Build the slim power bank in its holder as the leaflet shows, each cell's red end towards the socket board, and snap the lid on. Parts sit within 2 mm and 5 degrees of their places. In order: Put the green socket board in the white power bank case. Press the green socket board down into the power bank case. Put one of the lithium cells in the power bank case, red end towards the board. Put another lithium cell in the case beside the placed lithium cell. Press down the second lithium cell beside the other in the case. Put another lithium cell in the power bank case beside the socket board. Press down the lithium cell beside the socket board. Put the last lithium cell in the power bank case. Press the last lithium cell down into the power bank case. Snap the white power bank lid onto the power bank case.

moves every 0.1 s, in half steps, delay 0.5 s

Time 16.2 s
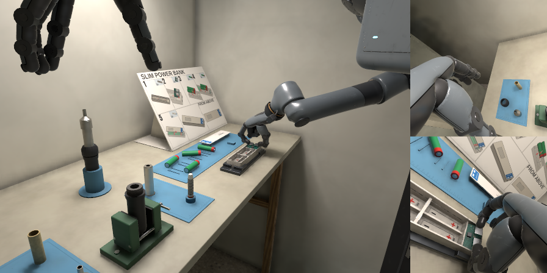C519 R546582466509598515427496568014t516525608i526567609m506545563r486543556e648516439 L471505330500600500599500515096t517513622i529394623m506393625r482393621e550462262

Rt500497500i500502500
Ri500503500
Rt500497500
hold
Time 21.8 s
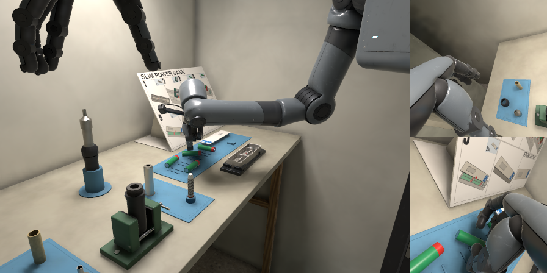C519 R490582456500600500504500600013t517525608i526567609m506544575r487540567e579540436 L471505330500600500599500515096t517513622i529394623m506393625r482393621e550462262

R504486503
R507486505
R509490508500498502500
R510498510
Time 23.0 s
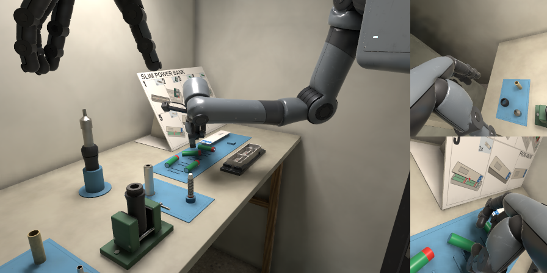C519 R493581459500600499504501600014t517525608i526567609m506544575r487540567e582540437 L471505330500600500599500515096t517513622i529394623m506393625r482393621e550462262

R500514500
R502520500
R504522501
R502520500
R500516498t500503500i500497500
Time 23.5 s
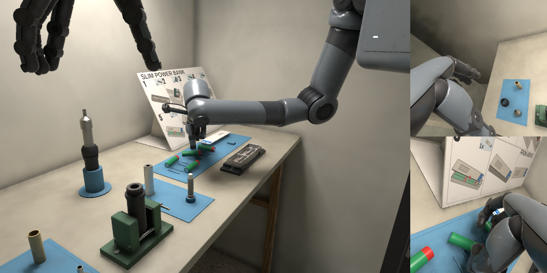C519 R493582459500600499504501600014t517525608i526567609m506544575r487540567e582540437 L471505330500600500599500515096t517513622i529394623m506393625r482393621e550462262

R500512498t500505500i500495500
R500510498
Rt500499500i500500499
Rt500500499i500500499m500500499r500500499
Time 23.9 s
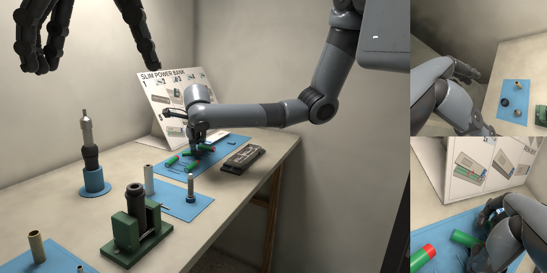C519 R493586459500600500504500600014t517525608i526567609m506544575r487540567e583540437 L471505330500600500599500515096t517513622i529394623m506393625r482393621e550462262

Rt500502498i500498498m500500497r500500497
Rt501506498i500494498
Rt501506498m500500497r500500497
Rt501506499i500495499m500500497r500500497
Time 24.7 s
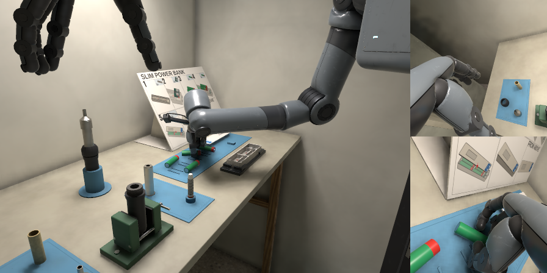C519 R493589458500600499504501600005t518530606i525560607m506544573r487540564e583540436 L471505330500600500599500515096t517513622i529394623m506393625r482393621e550462262

Rm500500497r500501497
Rm500500497
R500502502
R500500502t501508497m500501498r500501499
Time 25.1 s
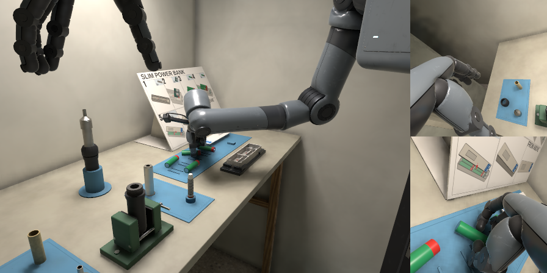C519 R493588458500600500504500600005t518531607i525560607m506544569r487540561e583540436 L471505330500600500599500515096t517513622i529394623m506393625r482393621e550462262

R500494502
R504484501502498500500
R511470496502492500500t502508497i500493497r500501499
R523460488500486498500e528500516
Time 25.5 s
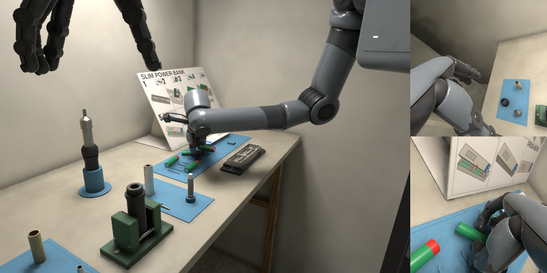C519 R493588458500600500504500600004t517531607i525560608m506544565r487541558e583540436 L471505330500600500599500515096t517513622i529394623m506393625r482393621e550462262

R543454478503474496500
R563458471505460495500
R580470465505448495500
R590480458507442495500e622468544
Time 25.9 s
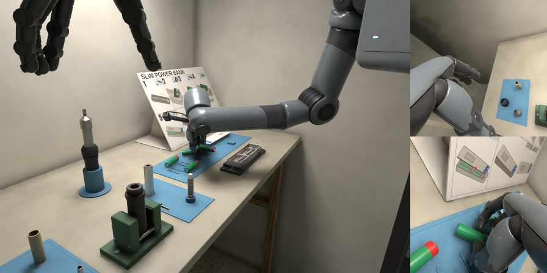C519 R494586459500600500502500600004t516531607i525560608m506545564r487542557e584540437 L471505330500600500599500515096t517513622i529394623m506393625r482393621e550462262

R590494456507440495500e617452549
R579506458507442495500e605444549
R561514467505452497500e577446543
R541516479502466498500
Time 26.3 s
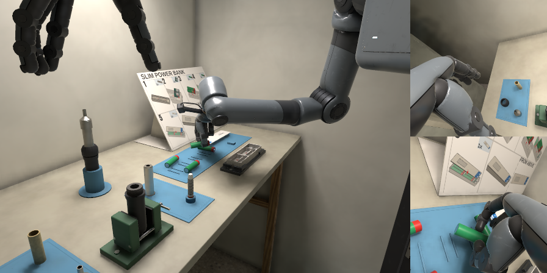C519 R505577454502600503478497597004t516532607i525560609m506545564r486543556e602539443 L471505330500600500599499515096t517513622i529394623m506393625r482393621e550462262

R520516490502478500500
R507512497500488500500
R502506500
hold
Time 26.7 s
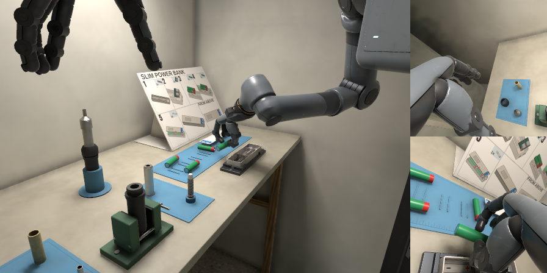C519 R523576445502599510438493578004t517532607i525560609m506545564r486543556e624527454 L471505330500600500599500515096t517513622i529394623m506393625r482393621e550462262

R500500500500500500500
hold
R500502502
R498508502504498499500
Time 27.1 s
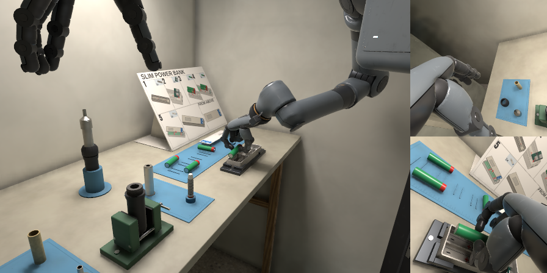C519 R527579443501599512427493568004t517532607i525560609m506545564r486543556e628523457 L471505330500600500599500515096t517513622i529394623m506393625r482393621e550462262

R497514504506498499500
R500512502504498499500
R500510500
R500506498
R498504498
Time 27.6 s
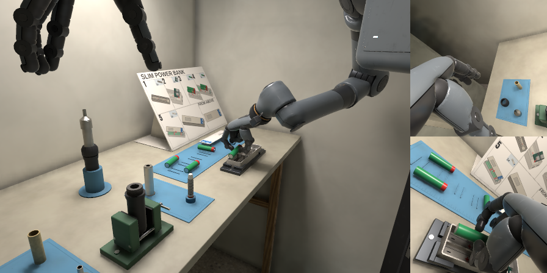C519 R527579443501599512427492568004t517532607i525560609m506545564r486543556e627524457 L471505330500600500599500515096t517513622i529394623m506393625r482393621e550462262

R496504497498500502500
R497502495495500503500t503509497i499492496
R500502498493500507500
R500504498490500508500
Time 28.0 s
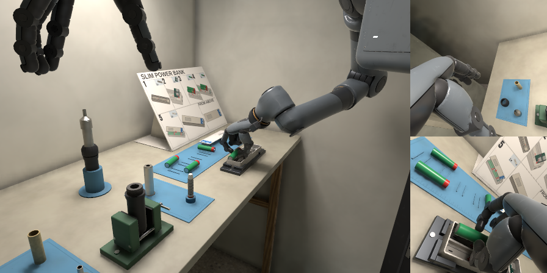C519 R527582443502599515426491567004t516532607i525559609m506545564r486543556e626524457 L471505330500600500599500515096t517513622i529394623m506393625r482393621e550462262

R500502500491500506500
R500502500491500504500t502507497i499495497
Rt501502499i500498499
Rt500499500i500501500
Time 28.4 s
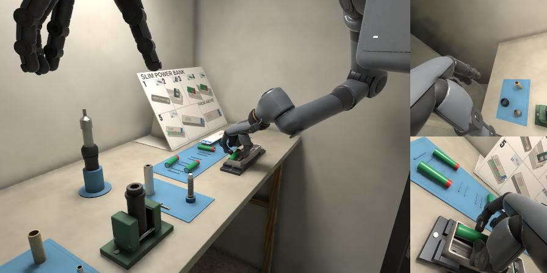C519 R527583443500599513426491567003t517532608i525559608m506545564r486543556e628524457 L471505330500600500599500515096t517513622i529394623m506393625r482393621e550462262

R500500500t500498500i500502500
Rt500498500i500503500
Rt500497500i500503500
Rt500498500
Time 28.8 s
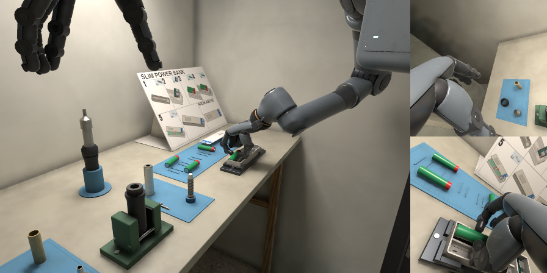C519 R527583443496600506426493567003t517532608i525558608m506545564r486543556e630522457 L471505330500600500599500515096t517513622i529394623m506393625r482393621e550462262

Ri500502501
Rm500499502r500499502
Rm500500506r500499505
Rt501501500i500501500m500499507r500499505
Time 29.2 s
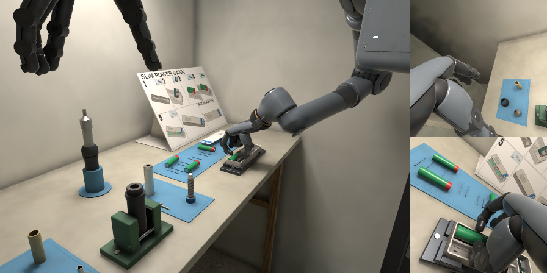C519 R527583442496600506426493567006t517530608i525560608m506545564r486543556e630522457 L471505330500600500599500515096t517513622i529394623m506393625r482393621e550462262

Rr500499505
hold
R500498500t500503499i500498500m500500505r500499505
R498490502499502504500t500502499m500500504
R498484502499502506500t501504498i500496498m500500501r500500501
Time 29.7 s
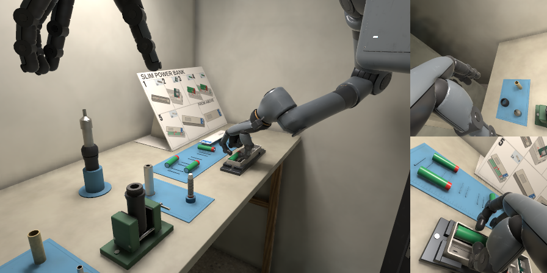C519 R527583442496600506426493567009t517528608i525563609m506544567r487542559e630522457 L471505330500600500599500515096t517513622i529394623m506393625r482393621e550462262

R498486502499502506500t501507497i500495497m500500497r500500497
R500494500499502506500t501507497i500494497r500500497
Rt499498501i500500502m500500502r500500502
R502502500t499500503i500498503
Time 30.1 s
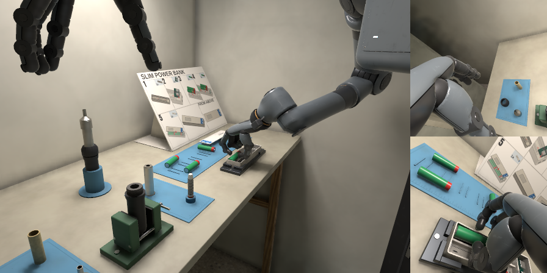C519 R527583443495600506426493567006t517530608i525563609m506543573r487540565e630522457 L471505330500600500599500515096t517513622i529394623m506393625r482393621e550462262

R500504500t499500502
R500506500t500504501i500496501
R500508498t500505500i499495500e495500505
R502512498i499495500
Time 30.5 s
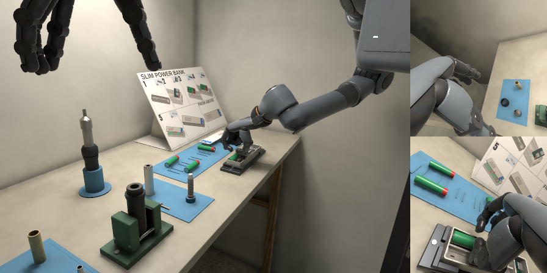C519 R526580443491599505428490569000t518536605i525557606m506544572r487540563e632521456 L471505330500600500599500515096t517513622i529394623m506393625r482393621e550462262

R500516498t500503501
R500518498t500502501
R500520498
R500520498t501499500i500497498
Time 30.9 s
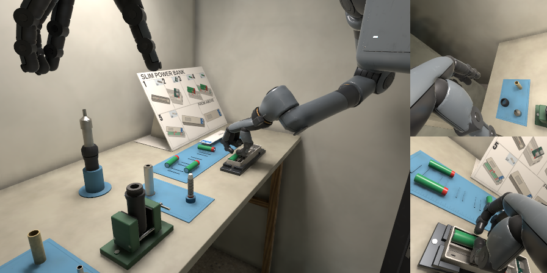C519 R526581443491599505428490569000t517537607i525555609m506544575r487541566e631521457 L471505330500600500599500515096t517513622i529394623m506393625r482393621e550462262

R500520500t501502499i499495497m500500498r500500498
R500520500t502504498i500493496m500500497r500500497
Rt502505498i500493496
Rm500500497r500500497
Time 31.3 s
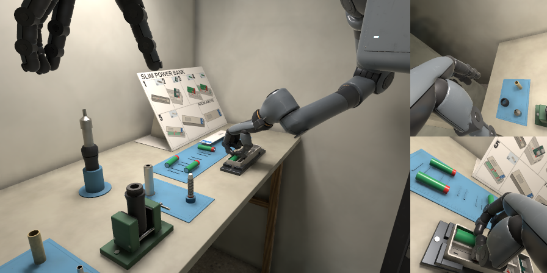C519 R526583442490599505428489569000t517540607i524552609m506544575r487541566e631521457 L471505330500600500599500515096t517513622i529394623m506393625r482393621e550462262

Rm500500497r500500497
Rm500500497
Ri500494498r500500498
R500508500t502502501i500498499m500499500r500500501
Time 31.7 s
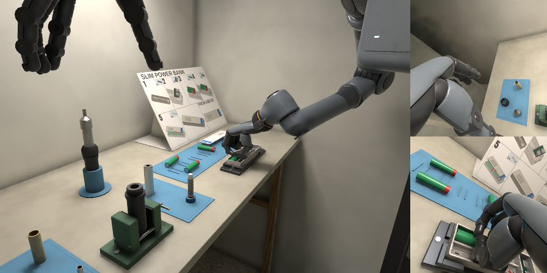C519 R526583442490599505428489569000t517540605i524550607m506544573r487541564e631522456 L471505330500600500599500515096t517513622i529394623m506393625r482393621e550462262

R498500498t501497502i500504501m500500504r500500504
R489484496t501493502i501509501m500500506r500500506
R475468493500500498500t500496502i500506501
R455460489499498496500t500492501i501509501
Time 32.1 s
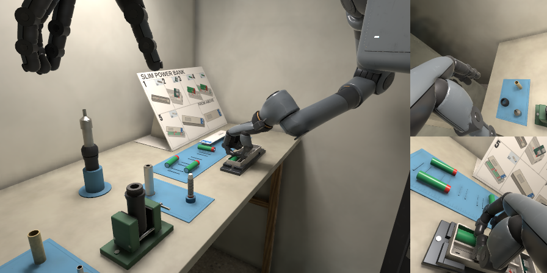C519 R526584442490599505428489568000t516540605i524550607m506544569r487541561e631522456 L471505330500600500599500515096t517513622i529394623m506393625r482393621e550462262

R438464484497496493500t500489502i501511501e432534503
R419478478497494493500e411540499
R407492474495494493500t500494500e398542490
R410506479495496493500e403534487
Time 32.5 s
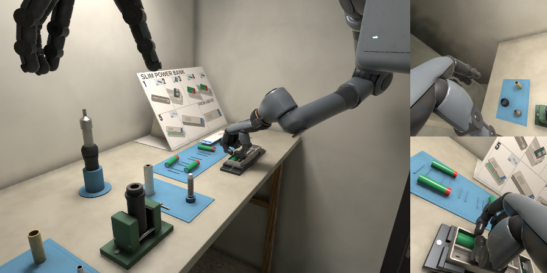C519 R523580441491599505428490568000t517536607i525557608m506543574r487541566e629523456 L471505330500600500599500515096t517513622i529394623m506393625r482393621e550462262

R423516485497496493500
R443520489497496495500
R463522493
R480518498
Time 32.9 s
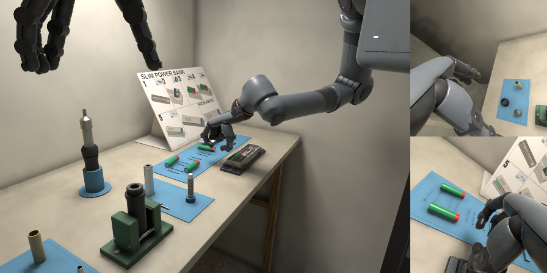C519 R507575436496600502425496566013t517526608i526567609m506543575r487541567e610532455 L471505330500600500599500515096t517513622i529394623m506393625r482393621e550462262

R494510501
R500504500
hold
hold
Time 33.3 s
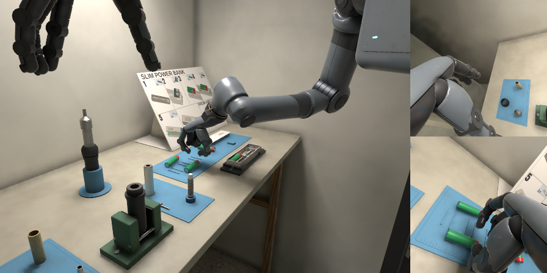C519 R493579433500600500423500564013t517525607i526568609m506543575r487541567e596536452 L471505330500600500599500515096t517513622i529394623m506393625r482393621e550462262

hold
R502506502500498500500
R502514502500496500500
R502520502500496500500
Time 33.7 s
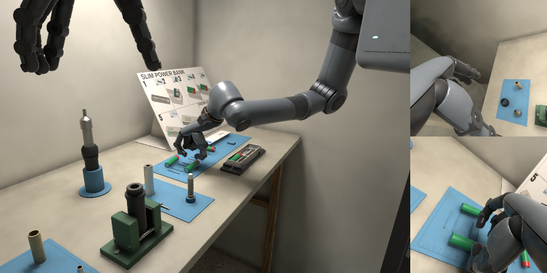C519 R493581433500600500423500564013t517525607i526568609m506543575r487541567e596536452 L471505330500600500599500515096t517513622i529394623m506393625r482393621e550462262

R500522502
R500520500500498500500
R500518498t500503500i500497499
R500514500t500505500i500495499
R500510502i500495500
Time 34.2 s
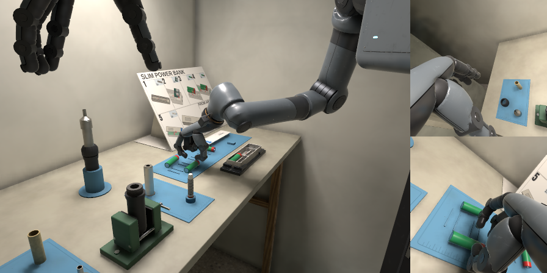C519 R493583434500600500422500563013t517525607i526568609m506543575r487541567e597536452 L471505330500600500599500515096t517513622i529394623m506393625r482393621e550462262

hold
Rt500498500i500500499
Rt500502499i500497498m500500498r500500498
Rt501503498i500496498m500500497r500500497
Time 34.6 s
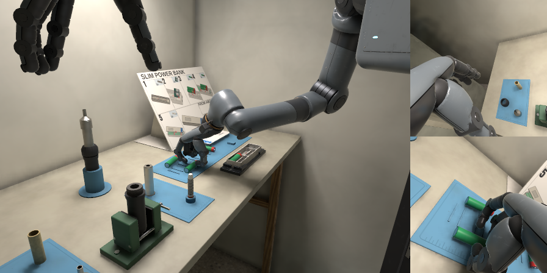C519 R493587434500600500421500562012t517527607i526566609m506543575r487541567e597536452 L471505330500600500599500515096t517513622i529394623m506393625r482393621e550462262

R500500498t500500501i500499501m500500501r500499500
Rt500503501i500502502m500500502
Rt500500501i500499500m500500501
Rt501505498i500495498m500500497r500501498
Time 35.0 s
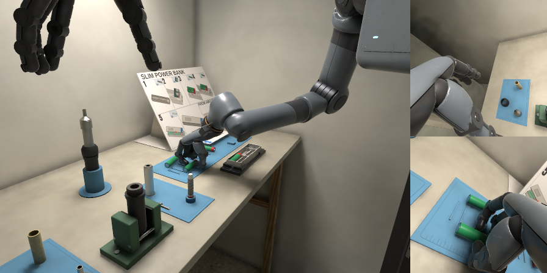C519 R493588434500600500421500562007t517529607i525563608m506543575r487541567e597536452 L471505330500600500599500515096t517513622i529394623m506393625r482393621e550462262

Rt501506497i500492497r500500497
Rm500500497
Rt501507497m500500497r500500497
Ri500493497m500500497r500500497
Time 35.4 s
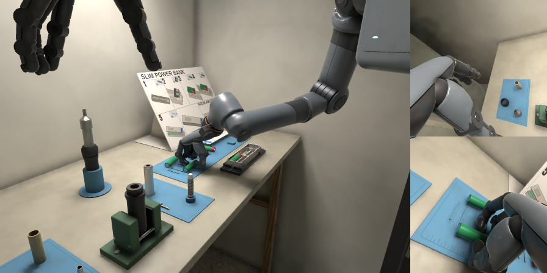C519 R493588434500600500421500562005t517531608i525562609m506543575r487540566e597536452 L471505330500600500599500515096t517513622i529394623m506393625r482393621e550462262

Rm500500497
Rm500500497r500500497
hold
R500500502m500500497r500501497
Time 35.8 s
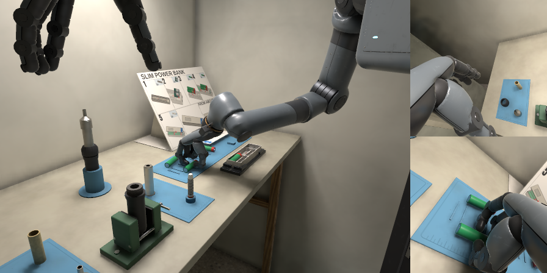C519 R493588434500600500421500562003t517532607i525560609m506543572r487540564e597536452 L471505330500600500599500515096t517513622i529394623m506393625r482393621e550462262

R500492502
R502482502
R510470502m500501498r500501499
R524458505500502498500e514492513
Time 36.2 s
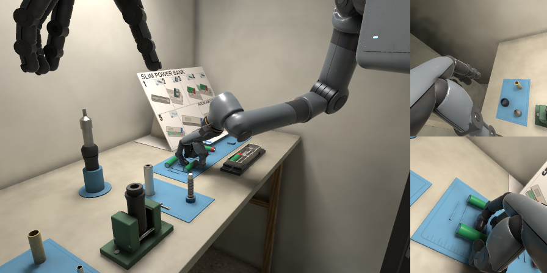C519 R493588434500600500421500562003t517532607i525560609m506544567r487540560e597536452 L471505330500600500599500515096t517513622i529394623m506393625r482393621e550462262

R548454507503504494500
R568458509505504495500
R592472510505506493500
R606486508506508491500e582474510
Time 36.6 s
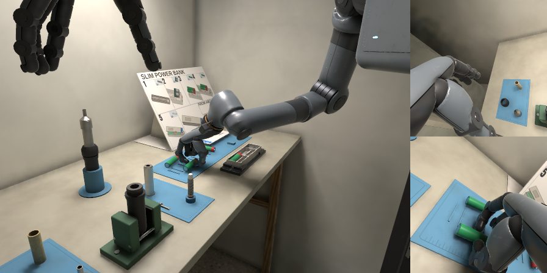C519 R493585434500600500421500562003t517532607i525560609m506544565r487541557e598535452 L471505330500600500599500515096t517513622i529394623m506393625r482393621e550462262

R606498510504508491500e584468510
R597508513503506493500e578464505
R574518508503506494500e559470501
R546520505503504496500
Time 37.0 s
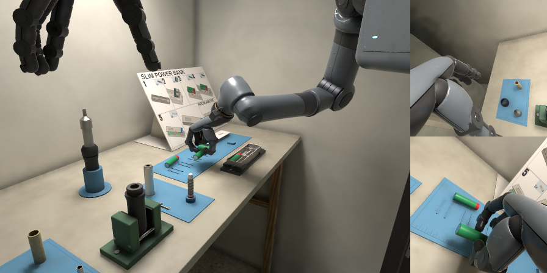C519 R505576436503600502423501564004t517532607i525560609m506545564r487542557e609532455 L471505330500600500599500515096t517513622i529394623m506393625r482393621e550462262

R522518504
R508514502500500498500
R500506500500500498500
hold
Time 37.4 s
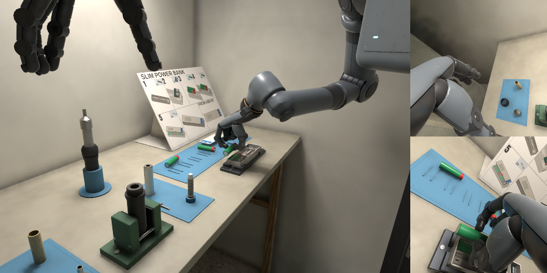C519 R527576439509599505427503568004t517532607i525560609m506545564r487542557e625525457 L471505330500600500599500515096t517513622i529394623m506393625r482393621e550462262

hold
hold
R500504500503498496500i499492495r500501499
R500508500503496493500
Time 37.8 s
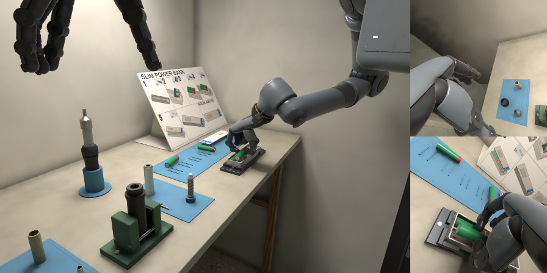C519 R532580439510599506428503569004t517532607i525560609m506545564r487542557e627524456 L471505330500600500599500515096t517513622i529394623m506393625r482393621e550462262

R500510500503496494500
R500508500
R498504500
R498502498
R496502497498500502500
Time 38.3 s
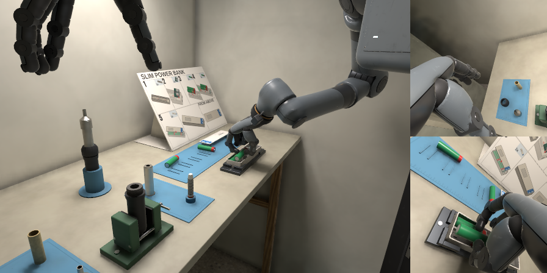C519 R532580439512599508427504568004t517532607i525560609m506545564r486542556e626525456 L471505330500600500599500515096t517513622i529394623m506393625r482393621e550462262

R496502497495500503500
R500504500491500504500
R500504500489500506500
R500504500491500506500
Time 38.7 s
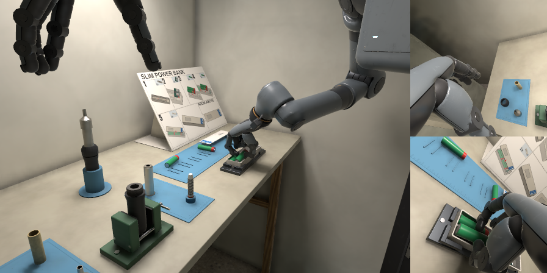C519 R531582439513599509426504567004t517531607i525560609m506545564r486543556e625525456 L471505330500600500599500515096t517513622i529394623m506393625r482393621e550462262

R500504500493500505500t501506498i499495498
Rt501502499i500498499
R500502498498500500500t500499500i500501500
Ri500502500
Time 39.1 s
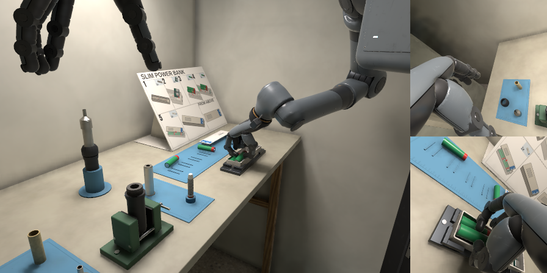C519 R531583439511599504426505567004t517531608i525559608m506545564r486543556e627524457 L471505330500600500599500515096t517513622i529394623m506393625r482393621e550462262

Rt500498500i500503500
R502502500t500498500
hold
hold
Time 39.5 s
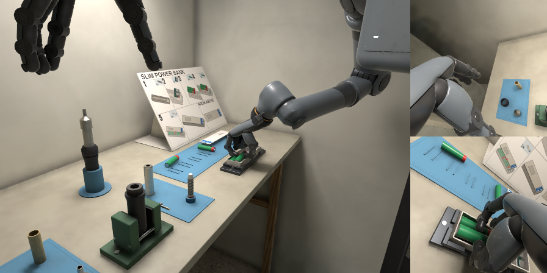C519 R531583439508600500426506567004t517531608i525559608m506545564r486543556e629523457 L471505330500600500599500515096t517513622i529394623m506393625r482393621e550462262

R500502502t500499500
hold
Ri500502501
Rt500502501i500500502m500499511r500497511
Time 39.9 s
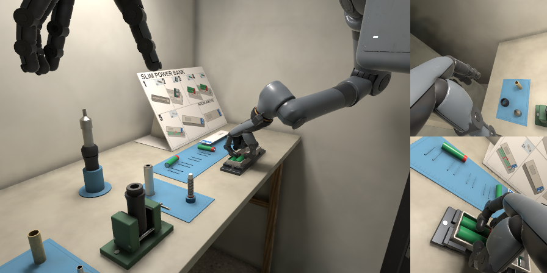C519 R531583439508600499426506567007t517529607i525561608m506545564r486543556e629523457 L471505330500600500599500515096t517513622i529394623m506393625r482393621e550462262

R500494502501502504500t501502500i500500501
R500488502500502508500t501505498i500497499m500500507r500499507
R500488502500502510500t501508497i499493497m500501498r500501498
R501492504500504510500m500500497r500500497
R500502498500500498500t500501502i500498502m500500503r500500502
Rt499500502i500498502
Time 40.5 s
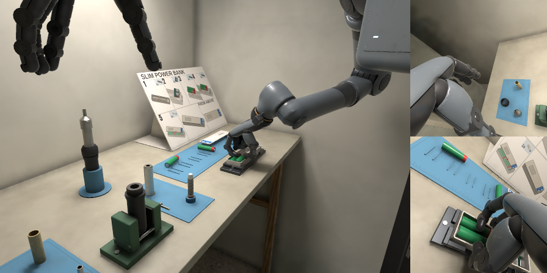C519 R531582439507600500426505567006t517530608i525562609m506543572r487540564e630522457 L471505330500600500599500515096t517513622i529394623m506393625r482393621e550462262

Rt499500502i500498502
Rt500503501i500496501m500500501
Rt500504500i500496500
R502506500t500505500
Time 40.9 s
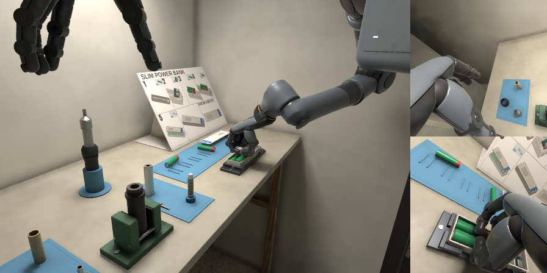C519 R531581440501600499427501569000t518537605i525555606m506544571r487540563e632521456 L471505330500600500599500515096t517513622i529394623m506393625r482393621e550462262

R502524500499500504500t500504500
R502536502499502506500t500501499i500498499
R502530502t501502499i500495497m500500497r500500498
R502526502t501505498i499493496r500500497
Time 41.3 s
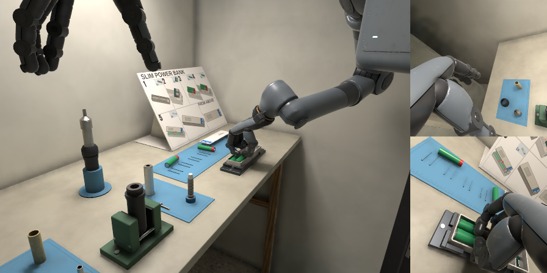C519 R531581439504600500427503568000t517538608i524552609m506544575r487541566e631522456 L471505330500600500599500515096t517513622i529394623m506393625r482393621e550462262

R500524502500500498500m500500497
Rm500500497r500500497
Rm500500497r500500497
Rm500500497
